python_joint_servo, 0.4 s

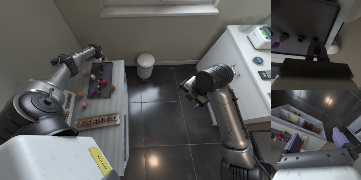R joints 62 8 -60 95 62 -115 73, 493 18 382, 0 0 -100, 0 -100 0, 94. L joints 20 54 -31 37 73 -61 -71, 366 705 42, 0 0 -100, 62 78 0, 12. Torso joints 522. Base. Camera 198 45 857, 26 30 -92, 76 -65 0
right.servo_j([1.091, 0.145, -1.049, 1.662, 1.088, -2.009, 1.279])
right.gripper.move(0.094)
left.servo_j([0.355, 0.949, -0.533, 0.651, 1.267, -1.058, -1.237])
left.gripper.move(0.012)
torso.move(0.522)
base.move(0.000, 0.000, 0.000)

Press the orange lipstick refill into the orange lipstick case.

left.servo_j([0.316, 0.996, -0.522, 0.744, 1.277, -1.081, -1.183])
left.gripper.move(0.008)
